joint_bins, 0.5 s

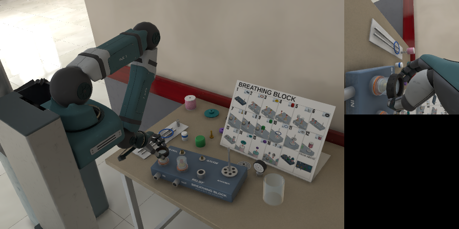R joints -7 80 139 -91 -47, 368 24 116, 42 -39 -82, 74 68 6, 52, tips 14 12 124, 21 79 125, 4 78 125. Torso joints 904. Base. Camera -354 -816 996, 58 61 -54, 66 -74 -12

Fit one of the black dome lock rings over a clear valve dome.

128 130 126 128 128 97 128 128 128 128 128 128 128 128 128 128 128 128 128
